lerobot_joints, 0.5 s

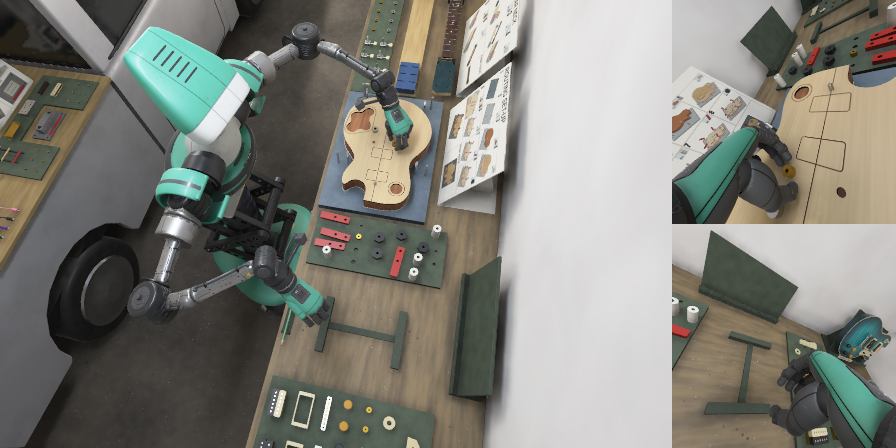R joints 114 92 -85 119 72 -86 51, 453 -416 207, -1 1 -100, 91 -42 -1, 28, tips 15 25 124, 21 68 125, 4 69 125, -12 69 122, -27 71 109. L joints 87 62 -79 95 95 -57 -16, 564 234 73, -1 0 -100, -71 71 1, 30, tips 15 -25 124, 24 -69 126, 6 -69 125, -10 -41 64, -22 -40 58. Torso joints 232. Base. Camera 656 -664 1303, -16 40 -90, 97 22 -8
{"right_j1.pos": 114.4, "right_j2.pos": 91.5, "right_j3.pos": -85.0, "right_j4.pos": 119.3, "right_j5.pos": 71.6, "right_j6.pos": -85.9, "right_j7.pos": 50.7, "right_grip.pos": 29, "right_thumb_x.pos": 15.2, "right_thumb_y.pos": 25.5, "right_thumb_z.pos": 124.1, "right_index_x.pos": 21.3, "right_index_y.pos": 68.1, "right_index_z.pos": 125.4, "right_middle_x.pos": 4.2, "right_middle_y.pos": 68.7, "right_middle_z.pos": 125.1, "right_ring_x.pos": -12.2, "right_ring_y.pos": 69.2, "right_ring_z.pos": 121.5, "right_little_x.pos": -27.1, "right_little_y.pos": 71.1, "right_little_z.pos": 108.7, "left_j1.pos": 87.4, "left_j2.pos": 62.5, "left_j3.pos": -79.0, "left_j4.pos": 95.1, "left_j5.pos": 94.8, "left_j6.pos": -56.6, "left_j7.pos": -15.8, "left_grip.pos": 31, "left_thumb_x.pos": 14.8, "left_thumb_y.pos": -24.7, "left_thumb_z.pos": 124.3, "left_index_x.pos": 23.8, "left_index_y.pos": -69.4, "left_index_z.pos": 125.5, "left_middle_x.pos": 6.3, "left_middle_y.pos": -68.9, "left_middle_z.pos": 125.2, "left_ring_x.pos": -10.2, "left_ring_y.pos": -41.0, "left_ring_z.pos": 63.5, "left_little_x.pos": -21.8, "left_little_y.pos": -39.7, "left_little_z.pos": 57.6, "t1.pos": 231.9, "forward.pos": 0.0, "left.pos": 0.0, "turn_left.pos": 0.0}

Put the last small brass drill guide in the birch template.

{"right_j1.pos": 114.3, "right_j2.pos": 91.5, "right_j3.pos": -85.1, "right_j4.pos": 119.2, "right_j5.pos": 71.5, "right_j6.pos": -85.8, "right_j7.pos": 50.6, "right_grip.pos": 29, "right_thumb_x.pos": 15.2, "right_thumb_y.pos": 25.4, "right_thumb_z.pos": 124.9, "right_index_x.pos": 20.5, "right_index_y.pos": 68.2, "right_index_z.pos": 125.4, "right_middle_x.pos": 4.4, "right_middle_y.pos": 68.8, "right_middle_z.pos": 124.9, "right_ring_x.pos": -12.2, "right_ring_y.pos": 69.8, "right_ring_z.pos": 121.6, "right_little_x.pos": -27.6, "right_little_y.pos": 71.6, "right_little_z.pos": 108.7, "left_j1.pos": 91.1, "left_j2.pos": 59.0, "left_j3.pos": -78.1, "left_j4.pos": 98.1, "left_j5.pos": 92.5, "left_j6.pos": -60.2, "left_j7.pos": -8.3, "left_grip.pos": 31, "left_thumb_x.pos": 14.7, "left_thumb_y.pos": -24.8, "left_thumb_z.pos": 124.3, "left_index_x.pos": 24.0, "left_index_y.pos": -70.1, "left_index_z.pos": 125.5, "left_middle_x.pos": 6.3, "left_middle_y.pos": -69.6, "left_middle_z.pos": 125.3, "left_ring_x.pos": -10.2, "left_ring_y.pos": -39.9, "left_ring_z.pos": 66.0, "left_little_x.pos": -21.3, "left_little_y.pos": -38.6, "left_little_z.pos": 59.9, "t1.pos": 232.3, "forward.pos": 0.0, "left.pos": 0.1, "turn_left.pos": 0.0}
